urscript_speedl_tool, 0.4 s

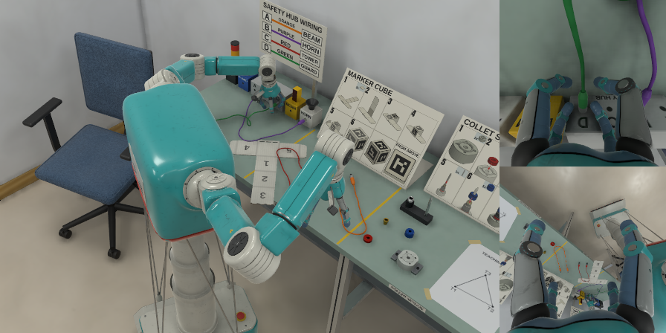R 183 989 925, 0 99 14, -72 -10 69, 126, tips 0 -73 123, 72 0 123, 0 72 123, -72 0 123. L 92 1363 1851, 12 99 12, -99 12 3, 47, tips 0 30 123, 29 0 123, 0 -30 123, -26 0 122. Base. Camera 1403, 0 68 73, 100 0 0

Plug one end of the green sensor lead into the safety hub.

speedl(in_tool([-0.001, 0.000, 0.000, 0.00, 0.00, 0.00]), a=5) # right
rq_move(0) # right
set_thumb([0.000, 0.000, 0.000]) # right
set_index([0.000, 0.000, 0.000]) # right
set_middle([0.000, 0.000, 0.000]) # right
set_ring([0.000, 0.000, 0.000]) # right
speedl(in_tool([0.030, 0.067, -0.111, 0.00, 0.00, -0.02]), a=5) # left
rq_move(161) # left
set_thumb([0.000, -0.003, 0.001]) # left
set_index([-0.004, 0.000, -0.001]) # left
set_middle([0.000, 0.005, 0.000]) # left
set_ring([0.005, 0.000, 0.001]) # left
set_base([0.000, 0.000, 0.000])
